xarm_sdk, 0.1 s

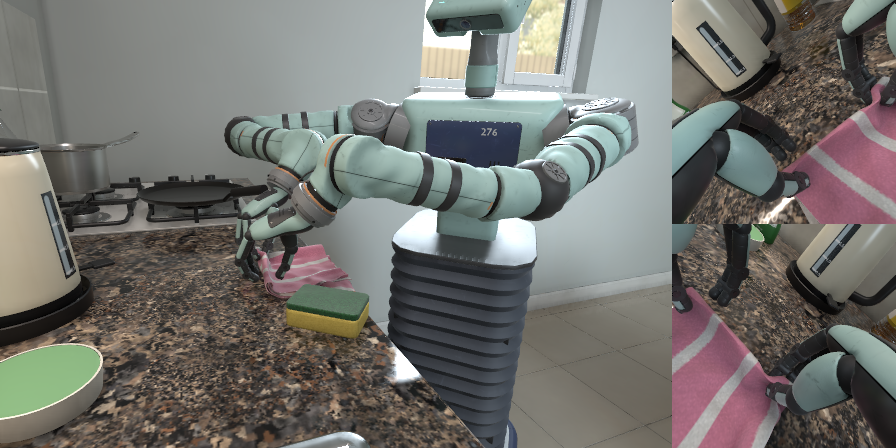R 477 -282 26, 15 13 -98, 80 -60 5, 0, tips 13 35 103, 18 48 105, 3 47 105. L 557 -213 36, -14 -19 -97, -58 81 -8, 23, tips 13 -22 104, 18 -57 105, 4 -57 105. Camera 1005 99 266, -87 -40 -28, -42 91 2
right.set_servo_cartesian([477.0, -282.1, 26.2, 177.2, -11.0, 53.5])
right.set_gripper_position(0)
right.move_thumb(13.2, 35.4, 103.0)
right.move_index(18.5, 47.6, 105.1)
right.move_middle(2.9, 47.1, 104.5)
left.set_servo_cartesian([557.4, -213.2, 36.5, -175.3, -12.8, -145.5])
left.set_gripper_position(239)
left.move_thumb(12.6, -21.8, 104.4)
left.move_index(17.9, -57.1, 105.4)
left.move_middle(3.7, -57.0, 105.2)

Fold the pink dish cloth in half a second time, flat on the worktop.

right.set_servo_cartesian([477.1, -281.9, 26.2, 177.2, -11.0, 53.5])
right.set_gripper_position(5)
right.move_thumb(14.4, 46.6, 98.6)
right.move_index(17.0, 38.6, 101.8)
right.move_middle(3.2, 43.8, 103.1)
left.set_servo_cartesian([557.6, -206.9, 66.1, -173.4, -12.9, -145.7])
left.set_gripper_position(250)
left.move_thumb(12.6, -21.0, 104.3)
left.move_index(17.9, -57.6, 105.4)
left.move_middle(3.7, -57.6, 105.2)
